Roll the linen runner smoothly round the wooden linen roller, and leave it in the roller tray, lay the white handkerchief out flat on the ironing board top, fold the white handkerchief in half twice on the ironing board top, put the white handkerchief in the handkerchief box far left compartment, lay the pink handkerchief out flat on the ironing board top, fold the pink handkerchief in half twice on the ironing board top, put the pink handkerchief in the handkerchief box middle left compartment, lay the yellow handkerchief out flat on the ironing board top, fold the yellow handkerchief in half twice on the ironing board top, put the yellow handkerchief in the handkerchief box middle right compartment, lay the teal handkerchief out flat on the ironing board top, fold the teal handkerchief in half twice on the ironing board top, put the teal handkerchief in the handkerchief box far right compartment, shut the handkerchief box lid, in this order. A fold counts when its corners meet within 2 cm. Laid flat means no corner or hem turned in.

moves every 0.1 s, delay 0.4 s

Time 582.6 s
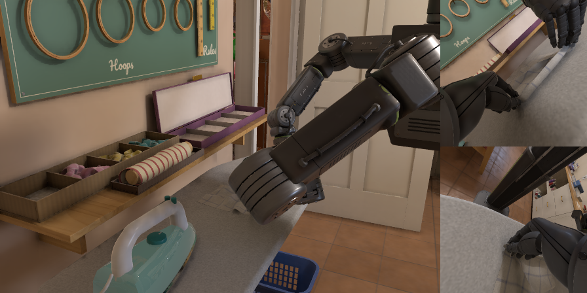C517 R548613519472595509557525422000t513539605i518545606m504539605r490538603l477540592e591518563 L523613480473590533559543431000t514461604i518456606m503465603r489462602l477460592e517557386

hold
R502501500t503529485m500492496 L501501499t502474485i497519490
Rt502520491i498485494m500495497r500502500l500501500e504504502 L502501499t501482491i498514494m501500500r500498500l500499500
R503500500t500502498i500499499m499505500r500508500l500507500 L502501498t499499498i499501498m500491502r500492500l499493501
R504499500t499498500i498498499m500504500r500504500l499505500e509507505 L503501497t498503500i499501499r500495500l499495500
R505499501t498491499i495504499m499509500r500507500l500507500 L504501496t497509500i499495499m500486502r500491500l500490500
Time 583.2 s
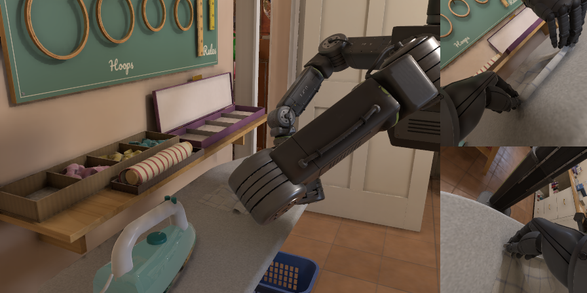C517 R548614519471595509559525424000t513539605i518545606m504539605r490538603l477540592e591519563 L523613480473590533559543431000t514461604i518456606m503465603r489462602l477460592e517557386

R506499502t499496500i497500499m499504501r500501500l500501500 L504501495t498507501i499499499m500491502r500497500l500497500
R509500502t500492499i498508499m500509500r500506500l500505500 L505500494t498511500i499493499m500489501r500492500l501494500
R513501503t500496500i500504499m500503500r500503500l500503500e512503506 L507500493t500504500i499497500m500497500r500497500l500497500
R517502503t501493500i501508500m500507500r500508500l499508500e516503508 L509500491t500507500i500492500m500494500r500492500l499492500
